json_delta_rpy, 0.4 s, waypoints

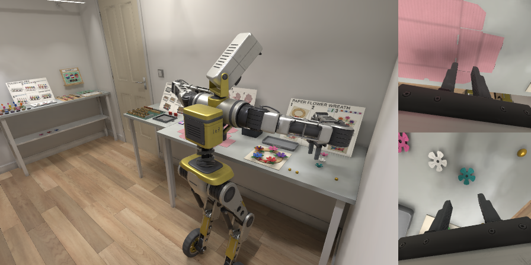R 418 -347 72, -1 0 -100, -64 -77 0, 52. L 306 248 118, 0 0 -100, 6 -100 0, 27. Base. Camera -697 -687 672, 60 69 -40, 74 -67 -4

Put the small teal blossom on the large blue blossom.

{"right": {"position": {"x": 18.1, "y": -32.8, "z": -34.8}, "rotation": {"roll": -0.2, "pitch": -0.2, "yaw": 2.4}}, "left": {"position": {"x": 0.1, "y": 0.0, "z": 0.0}}}
